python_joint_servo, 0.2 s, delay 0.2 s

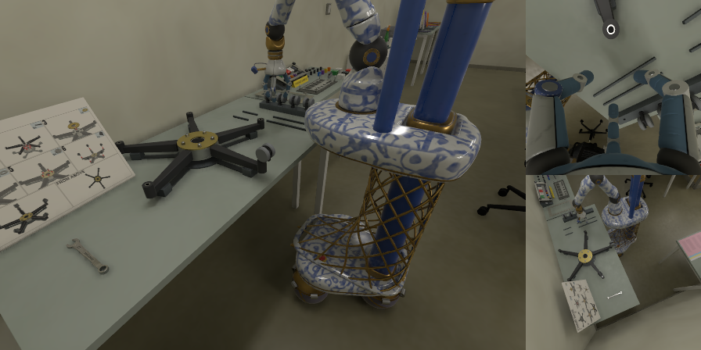R joints -29 24 -36 126 23 38 42, 420 -18 945, -1 0 -100, 41 -91 -1, 66, tips 0 -41 147, 36 21 147, -36 21 146. Torso joints 577. Base. Camera -193 917 1296, 50 -66 -56, -81 -58 -3
arm.servo_j([-0.501, 0.414, -0.634, 2.193, 0.404, 0.656, 0.732])
arm.gripper.move(0.066)
arm.move_thumb(0.000, -0.041, 0.147)
arm.move_index(0.036, 0.021, 0.147)
arm.move_middle(-0.036, 0.021, 0.146)
torso.move(0.577)
base.move(0.000, 0.000, 0.000)

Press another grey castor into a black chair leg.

arm.servo_j([-0.198, 0.483, -0.592, 2.077, 0.406, 0.693, 0.253])
arm.move_index(0.036, 0.021, 0.146)
arm.move_middle(-0.035, 0.021, 0.146)
torso.move(0.578)
